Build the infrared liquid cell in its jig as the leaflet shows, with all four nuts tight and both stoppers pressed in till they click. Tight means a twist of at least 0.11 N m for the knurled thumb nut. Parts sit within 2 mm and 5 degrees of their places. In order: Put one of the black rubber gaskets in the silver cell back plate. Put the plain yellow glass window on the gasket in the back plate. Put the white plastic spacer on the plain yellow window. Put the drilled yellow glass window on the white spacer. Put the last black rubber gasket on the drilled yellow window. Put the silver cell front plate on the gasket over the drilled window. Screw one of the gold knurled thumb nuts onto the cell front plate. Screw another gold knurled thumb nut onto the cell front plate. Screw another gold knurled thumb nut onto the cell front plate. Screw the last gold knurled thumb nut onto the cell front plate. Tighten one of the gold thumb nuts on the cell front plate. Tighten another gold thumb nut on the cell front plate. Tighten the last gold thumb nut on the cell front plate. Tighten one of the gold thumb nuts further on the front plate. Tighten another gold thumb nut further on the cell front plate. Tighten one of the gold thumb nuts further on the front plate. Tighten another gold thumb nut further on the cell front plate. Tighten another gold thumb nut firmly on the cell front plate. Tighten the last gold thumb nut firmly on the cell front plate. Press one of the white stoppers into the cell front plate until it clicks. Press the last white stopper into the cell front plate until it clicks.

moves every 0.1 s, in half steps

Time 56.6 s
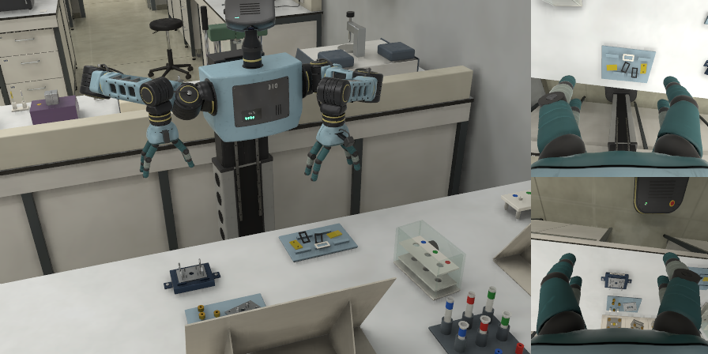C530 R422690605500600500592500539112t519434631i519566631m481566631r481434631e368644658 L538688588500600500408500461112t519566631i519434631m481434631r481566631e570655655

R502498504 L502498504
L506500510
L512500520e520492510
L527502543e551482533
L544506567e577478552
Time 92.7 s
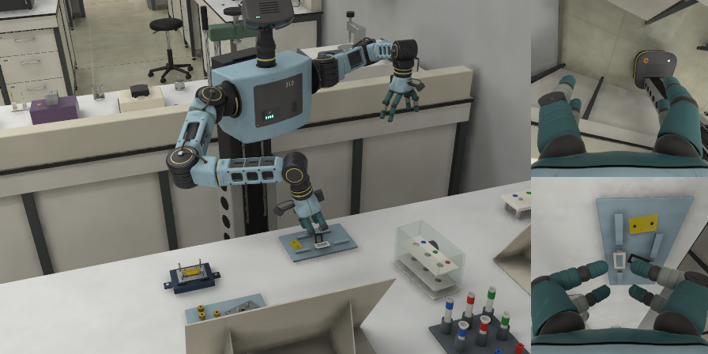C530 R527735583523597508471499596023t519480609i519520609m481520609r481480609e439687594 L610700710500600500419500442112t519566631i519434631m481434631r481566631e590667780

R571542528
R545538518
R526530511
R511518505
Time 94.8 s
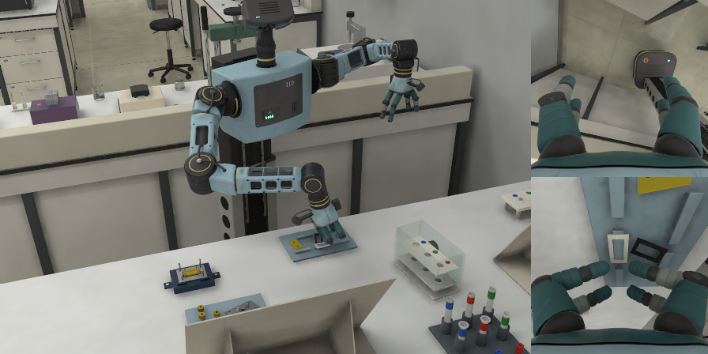C530 R537746586525597508471500596019t519482608i519517608m481517608r481482608e448692595 L610700710500600500419500442112t519566631i519434631m481434631r481566631e590667780

R498522501i500501501
R498514501
hold
hold
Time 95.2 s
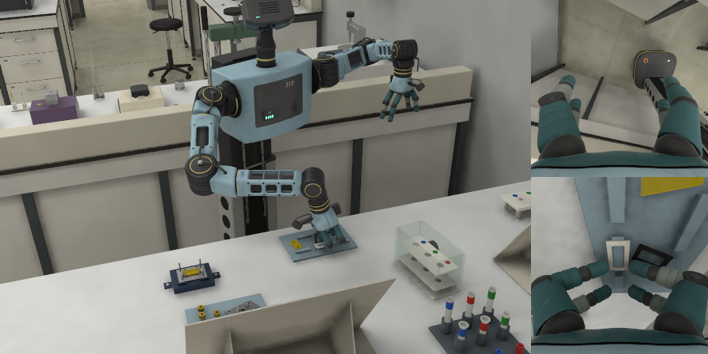C530 R537749586525597508471500596021t519481609i519518609m481518609r481482609e448693595 L610700710500600500419500442112t519566631i519434631m481434631r481566631e590667780

hold
Rt500505500i500495500m500495500r500505500
hold
Rt500505500
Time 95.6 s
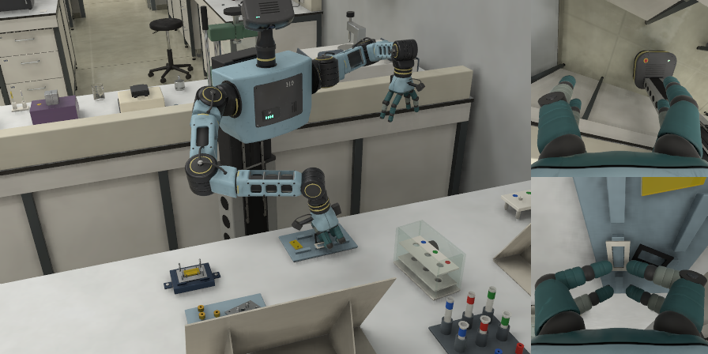C530 R537749586525597508471500596013t519485609i519514609m481515609r481485609e448693595 L610700710500600500419500442112t519566631i519434631m481434631r481566631e590667780

Rt500504500i500496500m500495500r500504500
Rt500501499i500498499m500498499r500502499
Rt500503498i500495497m500496498r500504498
Rt500504496i500493494m500496496r500505496
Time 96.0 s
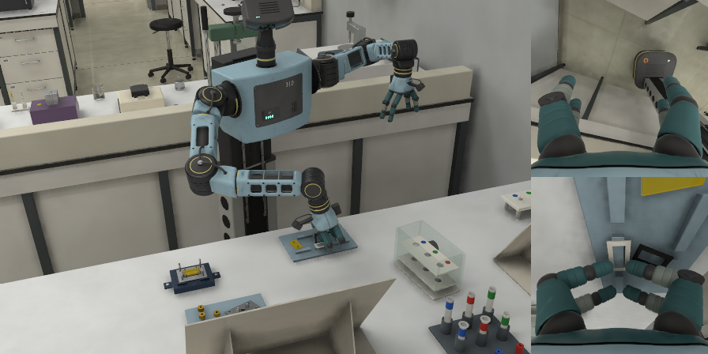C530 R537749586525597508471500596012t519486609i519514609m481511608r481489608e448693595 L610700710500600500419500442112t519566631i519434631m481434631r481566631e590667780

Rt500504497i500493495r500504497
Rt500505497i500492495m500497498r500503498
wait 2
R498488501
R494474499
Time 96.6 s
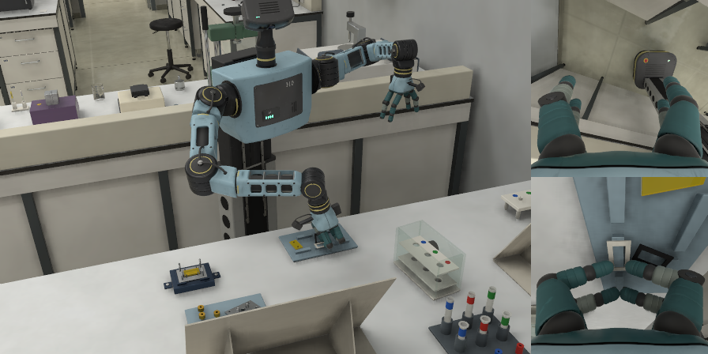C530 R537749586525597508471500596012t519486609i519514609m481508605r481492605e448693595 L610700710500600500419500442112t519566631i519434631m481434631r481566631e590667780

R481452495
R460436488
R429430480
R399432468e409456500
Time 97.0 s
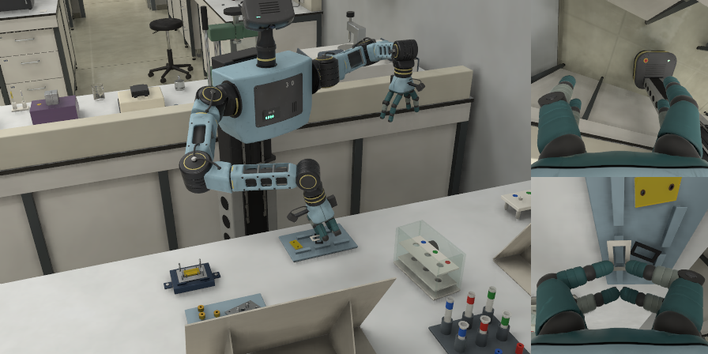C530 R533740584525596507471500596012t519486609i519514609m481508605r481492605e443690594 L610700710500600500419500442112t519566631i519434631m481434631r481566631e590667780

R372450459
R355470453
R345486451
R341496452
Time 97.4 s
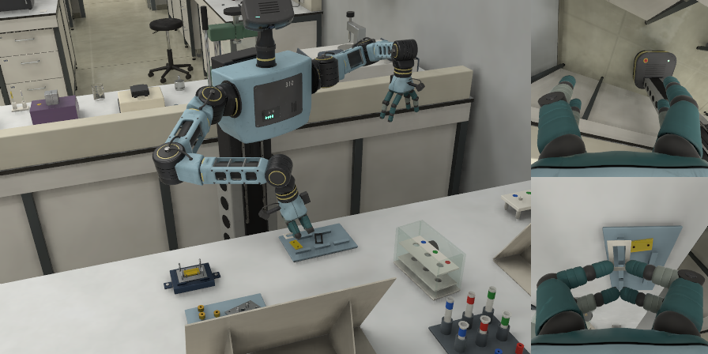C530 R512734577526596507471501596012t519486609i519514609m481508605r481492605e425683597 L610700710500600500419500442112t519566631i519434631m481434631r481566631e590667780

R339498451500502502500
R339500451
R340500449
R341500452
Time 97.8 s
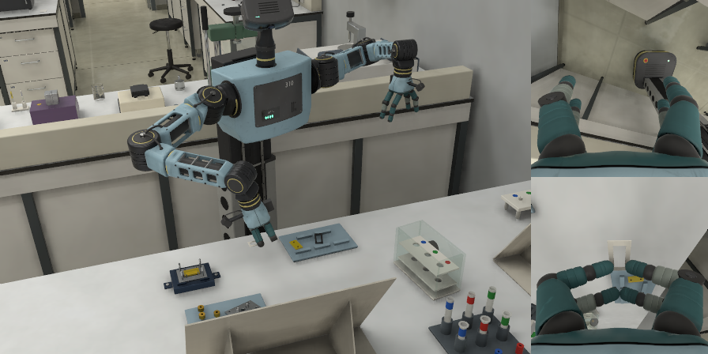C530 R487734569526596507472501596012t519486609i519514609m481508605r481492605e408675605 L610700710500600500419500442112t519566631i519434631m481434631r481566631e590667780

R343498450502502500500
R347498453
R358502456
R375508462
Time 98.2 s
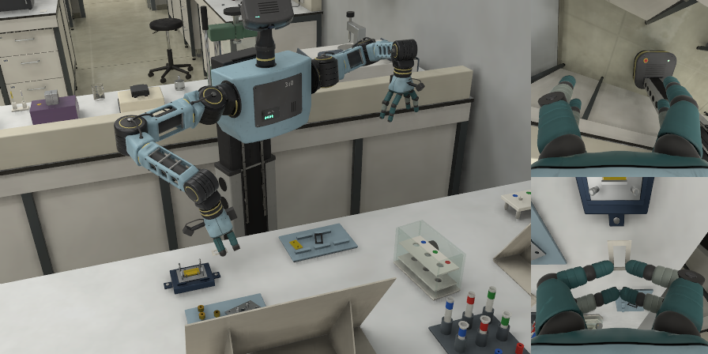C530 R463734561526596507473500596012t519486609i519514609m481508605r481492605e398668613 L610700710500600500419500442112t519566631i519434631m481434631r481566631e590667780

R397514468
R418518475
R442516483
R461514490
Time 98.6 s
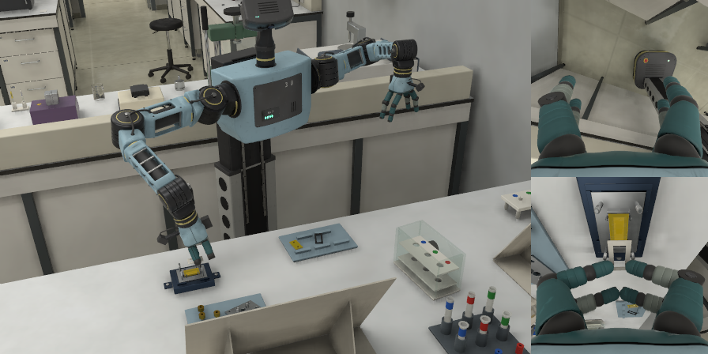C530 R449737556526596508473500596012t519486609i519514609m481508605r481492605e396666616 L610700709500600500419500442112t519566631i519434631m481434631r481566631e590667780

hold
R490504499
R496500501498500501500
hold
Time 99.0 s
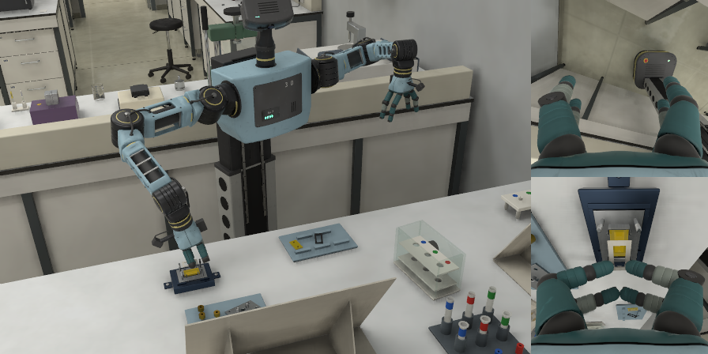C530 R446738556525596507473500596012t519486609i519514609m481508605r481492605e396665616 L610700710500600500419500442112t519566631i519434631m481434631r481566631e590667780

hold
hold
Rt500504498i500491494
hold
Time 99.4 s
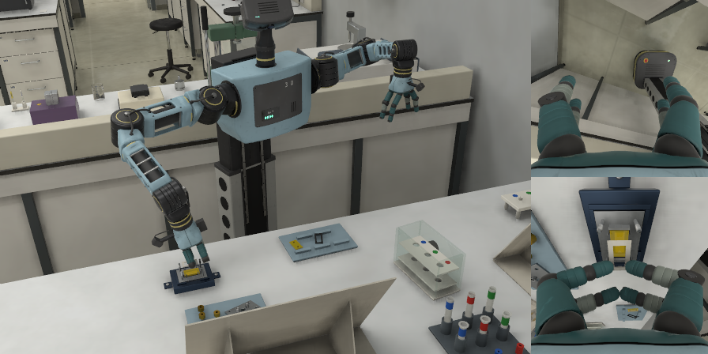C530 R446738556525597507473500596012t519486609i519514609m481508605r481492605e396665616 L610700710500600500419500442112t519566631i519434631m481434631r481566631e590667780

R501498502
hold
hold
R501500504
hold
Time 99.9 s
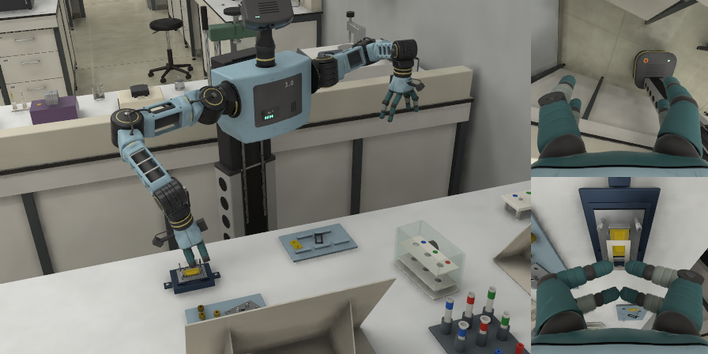C530 R446738556525597507473500596012t519486610i519514609m481508605r481492605e396665616 L610700710500600500419500442112t519566631i519434631m481434631r481566631e590667780

hold
R500498502
R500500502
R500506502498502500500
R500514502498502501500
R500522502
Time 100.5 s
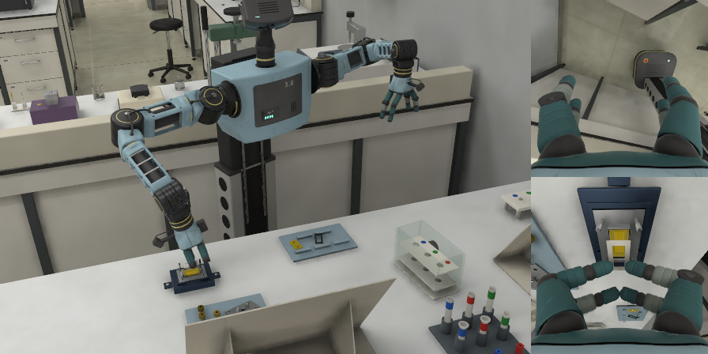C530 R446739556525597506473501596012t519486610i519514609m481508605r481492605e396665616 L610700710500600500419500442112t519566631i519434631m481434631r481566631e590667780

R500526502
R500526502
R500522502498500500500
R500516502
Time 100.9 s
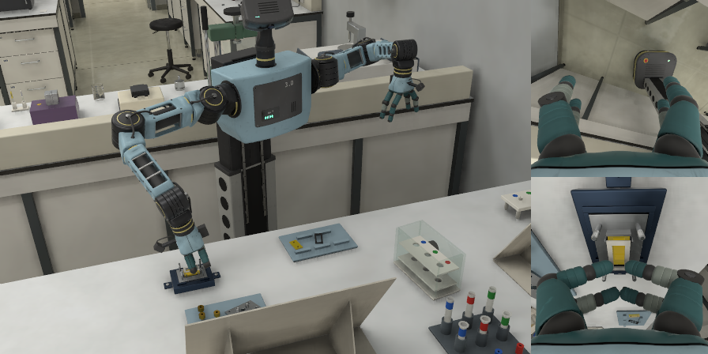C530 R447743556524597506474501596012t519486610i519514609m481508605r481492605e396666616 L610700709500600500419500442112t519566631i519434631m481434631r481566631e590667780

R498512501
R498508501
Rt500504498i500494496
R500502502t500501499i500498499
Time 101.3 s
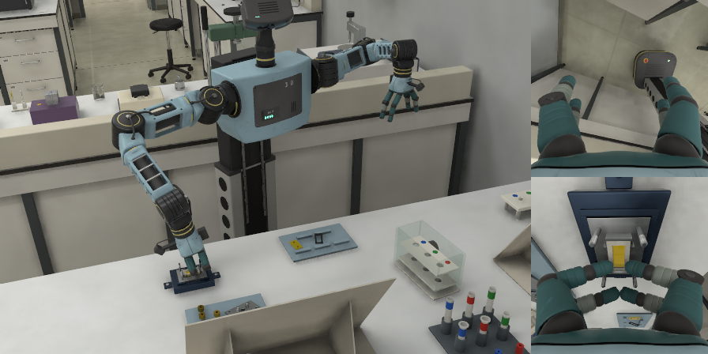C530 R446745556525597505474502596012t519486610i519514609m481508605r481492605e396667615 L610700710500600500419500442112t519566631i519434631m481434631r481566631e590667780

Rt500499500i500501500m500501500r500499500
Rt500496500i500504500m500503500r500497500
Rm500504500r500496500
hold
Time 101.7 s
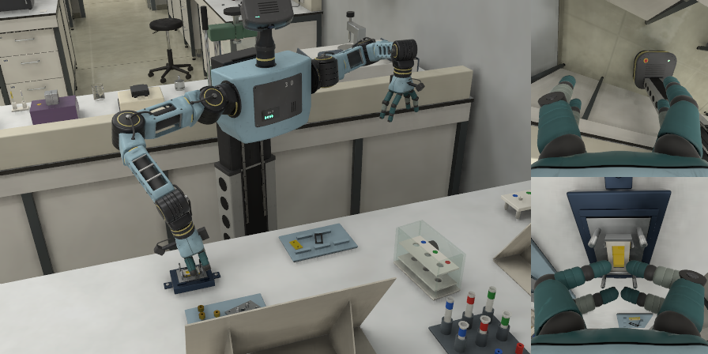C530 R446745556525597505474502596017t519483610i519516609m481510605r481490605e396667615 L610700710500600500419500442112t519566631i519434631m481434631r481566631e590667780

Rt500499500
Rm500504502r500496502
Rt500501500m500505503r500495503
hold
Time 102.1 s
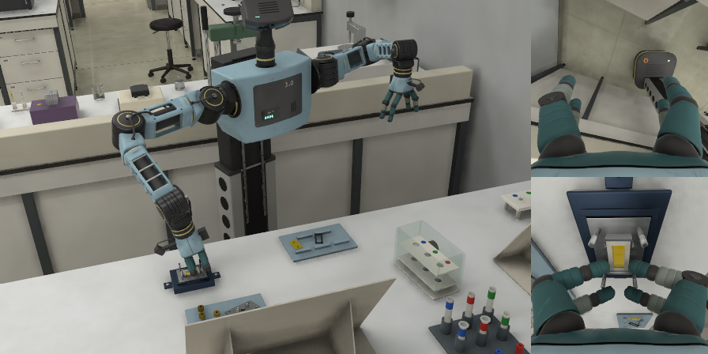C530 R446745556525597505474502596019t519482610i519518609m481514607r481486607e396667615 L610700710500600500419500442112t519566631i519434631m481434631r481566631e590667780

Rm500503502r500497502
Rt500500499r500498501
Rm500501501
Rm500501501r500499501
hold
R500496502
R500486502
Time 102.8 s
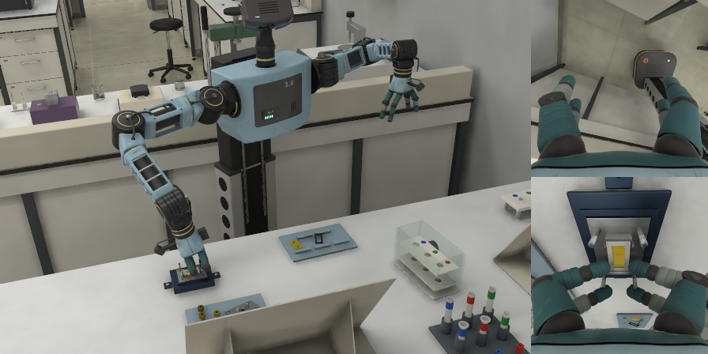C530 R446745556525597505474502596019t519482609i519518609m481517609r481483609e396667615 L610700710500600500419500442112t519566631i519434631m481434631r481566631e590667780

R501472502
R508448508500496500500
R525434517500488500500t500499500i500501500m500502500r500499500
R557442537502470500500
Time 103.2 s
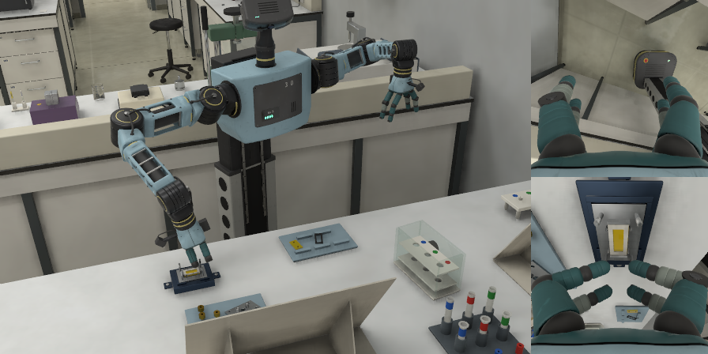C530 R449737557524597505471502596020t519482609i519518609m481518609r481483609e396665616 L610700710500600500419500442112t519566631i519434631m481434631r481566631e590667780

R587460555502448500500
R612480572502424500500r500499500
R623490578502408499500r500499500
R625496583502396499500
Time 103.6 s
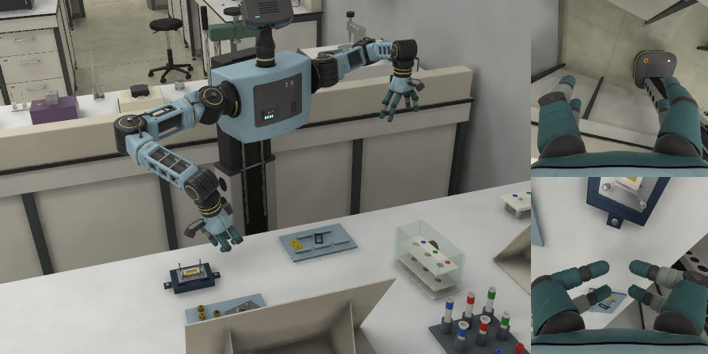C530 R465734568520597515435501576021t519481609i519519609m481519609r481481609e399669613 L610700710500600500419500442112t519566631i519434631m481434631r481566631e590667780

R623498585502390499500e569552441
R622498582500388498500e582550438
R621496578500388500500t500499500i500501500m500501500r500499500
R621498576500388500500
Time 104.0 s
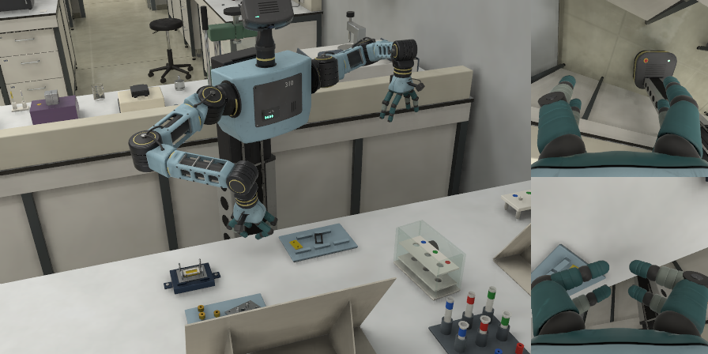C530 R485734581507597524403501525022t519481609i519519609m481519609r481481609e411677603 L610700710500600500419500442112t519566631i519434631m481434631r481566631e590667780

R618500571500390500500
R609512565502400500500
R599524558500414500500
R579540547500438500500
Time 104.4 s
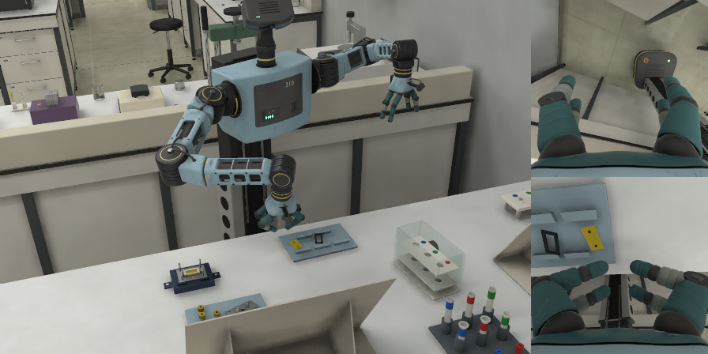C530 R502736591492597525404500472023t519480609i519519609m481520609r481480609e429684596 L610700710500600500419500442112t519566631i519434631m481434631r481566631e590667780

R559546536500458500500
R540542522500476498500
R523534514
R511520507
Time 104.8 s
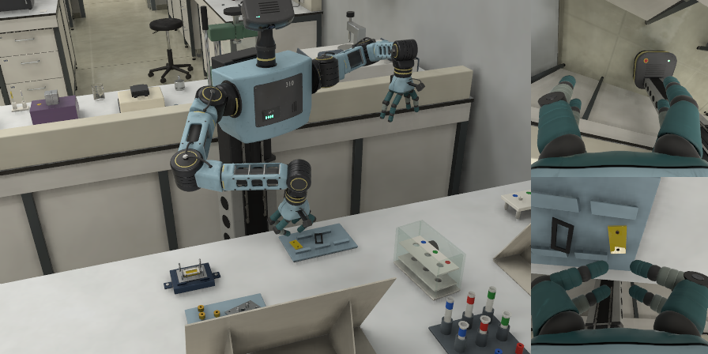C530 R508743594489596524409500458023t519480609i519519609m481520609r481480609e439689595 L610700710500600500419500442112t519566631i519434631m481434631r481566631e590667780

hold
hold
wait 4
R496500499
hold
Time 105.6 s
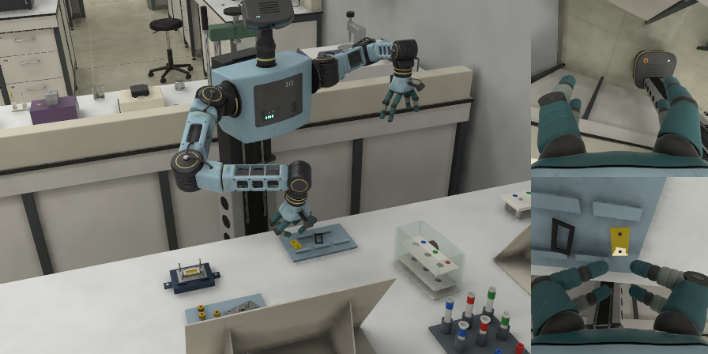C530 R509744595489597524409500458023t519480609i519519609m481520609r481480609e439689595 L610700710500600500419500442112t519566631i519434631m481434631r481566631e590667780

hold
hold
R498508501i500499499m500499499r500501499
R498518501t500502499i500496498m500496498r500504498
R498528501t500501500i500499500m500499500r500501500
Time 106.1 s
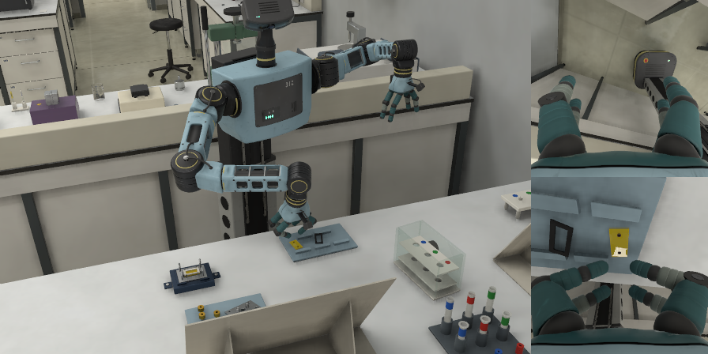C530 R509745595489596524409500458022t519481609i519519609m481519609r481481609e439690595 L610700710500600500419500442112t519566631i519434631m481434631r481566631e590667780

R498534501t500502499i500497499m500497499r500503499
R496530499t500500501i500501501m500501501r500499501
R498524501
R498514501
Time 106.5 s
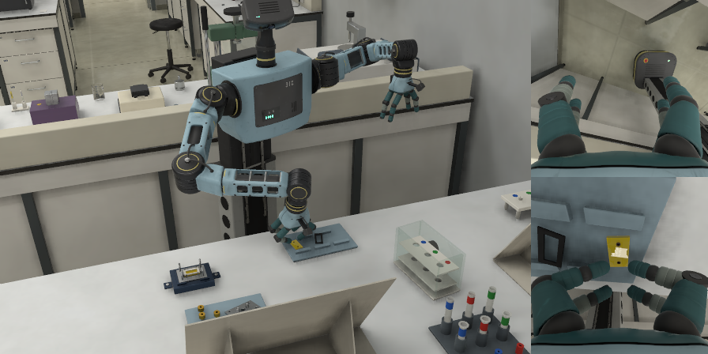C530 R508750594489596524409500458020t519482609i519518609m481518609r481482609e439691595 L610700710500600500419500442112t519566631i519434631m481434631r481566631e590667780

hold
hold
hold
Rt500505500i500495500m500495500r500505500
hold
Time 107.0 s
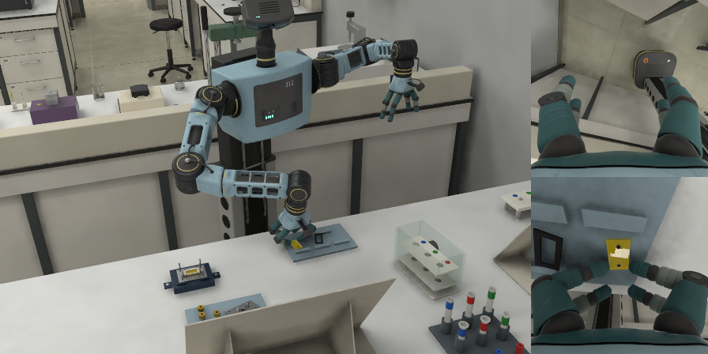C530 R508750594489597524409500458019t519482609i519518609m481518609r481482609e439691596 L610700710500600500419500442112t519566631i519434631m481434631r481566631e590667780

Rt500505500i500495500m500495500r500505500
hold
Rt500502498i500497498m500498498r500502498
Rt500503497i500495496m500496497r500504497
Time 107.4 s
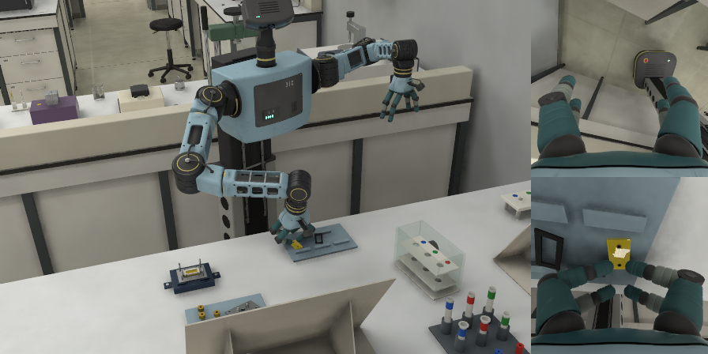C530 R508750594489597524409500458012t519486610i519514610m481513609r481487609e439691596 L610700710500600500419500442112t519566631i519434631m481434631r481566631e590667780

Rt500504496i500493495m500495496r500505496
hold
Rt500505497
Rt500504499i500495497m500501501r500500501
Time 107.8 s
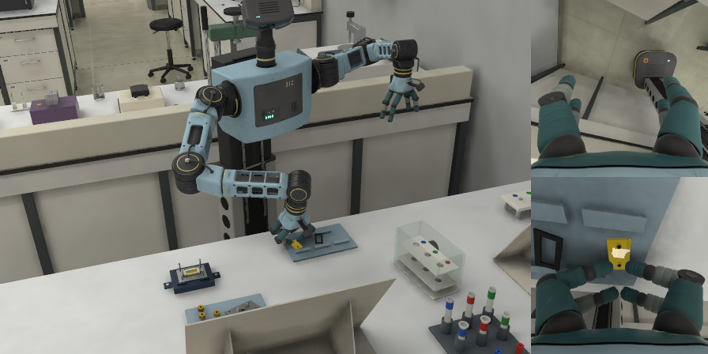C530 R508750594489597524409500458012t519486609i519514609m481509605r481491605e439691596 L610700710500600500419500442112t519566631i519434631m481434631r481566631e590667780

Rt500503499i500497498m500503502r500497502
hold
hold
R498488500i500496498r500499501
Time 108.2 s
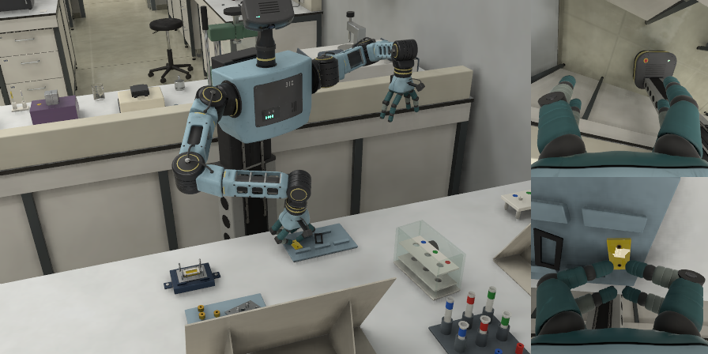C530 R508750594489597524409500458012t519486609i519514609m481511607r481489607e439691596 L610700710500600500419500442112t519566631i519434631m481434631r481566631e590667780

R496474499
R485450494498506500500
R470430488500514500500
R445422474500530500500
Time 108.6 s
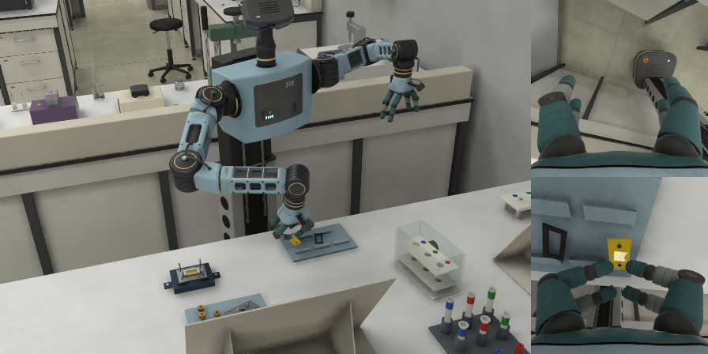C530 R507744594490597524408500460012t519486609i519514609m481511607r481489608e437689595 L610700710500600500419500442112t519566631i519434631m481434631r481566631e590667780

R421426462500546500500i500495497m500499500r500501499
R401446450500566500500t500503498r500502499
R390466444502584500500i500494496m500498499
R384484436502598500500t500504498i500493496m500498499r500502499
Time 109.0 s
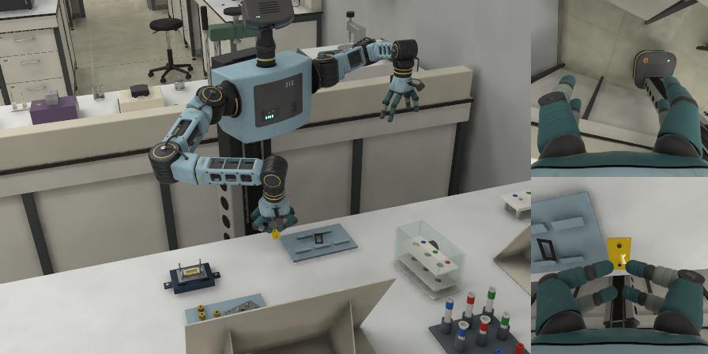C530 R494735587498597525400501491012t519486609i519514609m481511607r481490607e422683598 L610700710500600500419500442112t519566631i519434631m481434631r481566631e590667780

R383492433502604500500i500494496
R382496429501608502500i500493496
R380498426500608502500t500504497i500493495m500499499r500502499
R378498426500608502500t500505497i500492495m500499499
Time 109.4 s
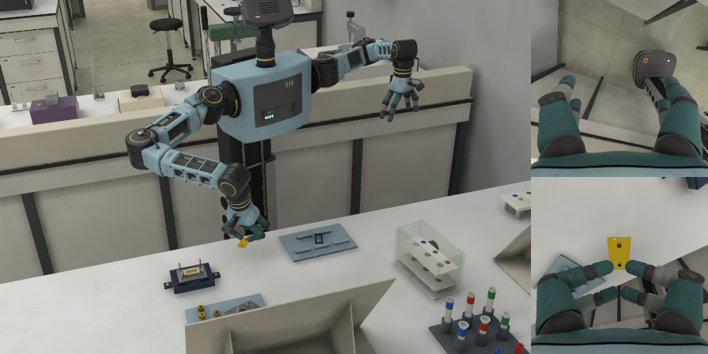C530 R476734575513596523412500547012t519486609i519514609m481509606r481491606e406675606 L610700710500600500419500442112t519566631i519434631m481434631r481566631e590667780

R377498424500606502500
R382500427500598500500
R390504431500588500500
R405510443498570500500
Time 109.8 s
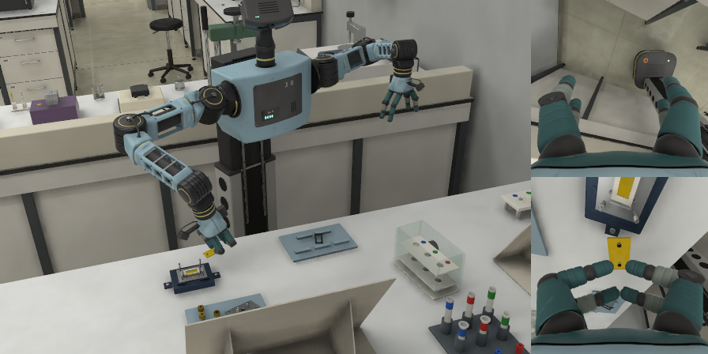C530 R458734563523596514450500586012t519486609i519514609m481509605r481492606e398667614 L610700710500600500419500442112t519566631i519434631m481434631r481566631e590667780

R423516454498552501500
R444516469498532501500
R464512481500520502500t500504498i500493496m500500501r500499501
R480508491t500503498i500495497m500502502r500497501
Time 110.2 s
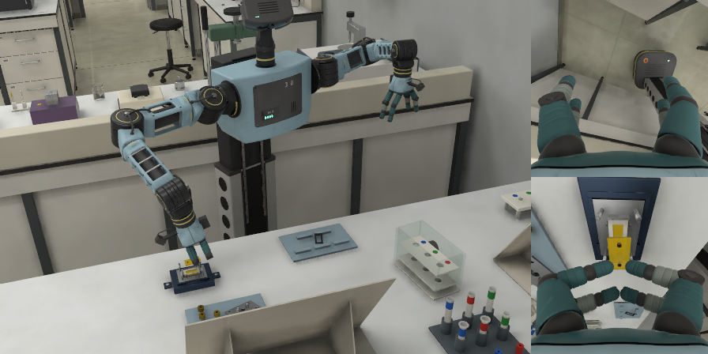C530 R447737556525596508471500596012t519486609i519514609m481509605r481492606e396665616 L610700709500600500419500442112t519566631i519434631m481434631r481566631e590667780

Rt500502498i500496497m500503502
R496500501r500497501
Rt500502499
hold
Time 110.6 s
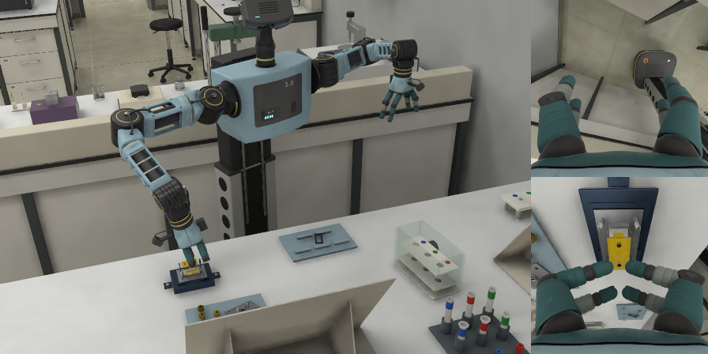C530 R446737556525597507473500596012t519486609i519514609m481511607r481489607e396665616 L610700709500600500419500442112t519566631i519434631m481434631r481566631e590667780

hold
hold
hold
R501498502
hold
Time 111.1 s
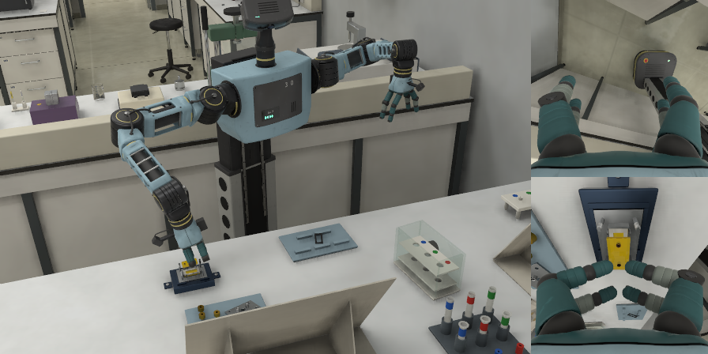C530 R446737556525597507473500596012t519486610i519514609m481511607r481489607e396665616 L610700709500600500419500442112t519566631i519434631m481434631r481566631e590667780

hold
hold
R500508502496502501500
R500520502493502502500
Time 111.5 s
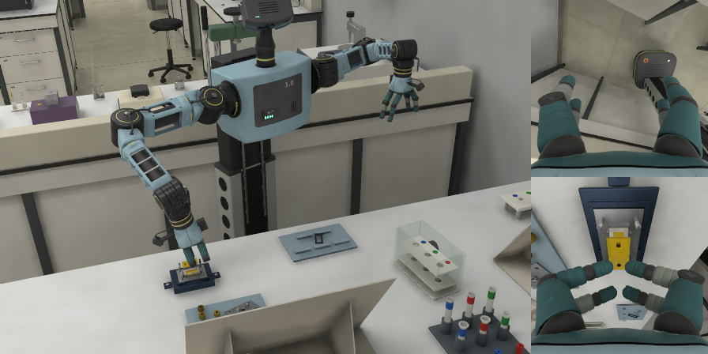C530 R446738556525597506474501596012t519486610i519514609m481511607r481489607e396665616 L610700709500600500419500442112t519566631i519434631m481434631r481566631e590667780

R500528502
R500528502
R500526502498500501500
R500520502
